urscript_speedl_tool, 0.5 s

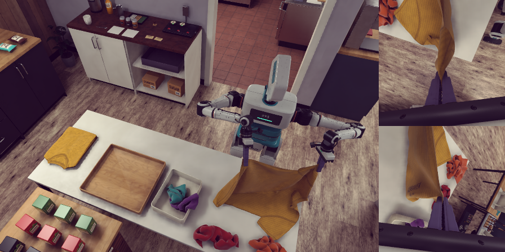R 321 1320 807, 3 82 -57, 5 -57 -82, 3. L 795 1430 830, 2 97 -25, -5 25 97, 3. Base. Camera 1721, 0 77 64, 100 1 0

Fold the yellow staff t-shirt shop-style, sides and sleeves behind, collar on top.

speedl(in_tool([0.039, -0.043, 0.009, 0.07, 0.05, -0.09]), a=5) # right
rq_move(255) # right
speedl(in_tool([-0.027, 0.094, 0.060, -0.21, -0.03, -0.10]), a=5) # left
rq_move(255) # left
set_base([0.000, 0.000, 0.000])
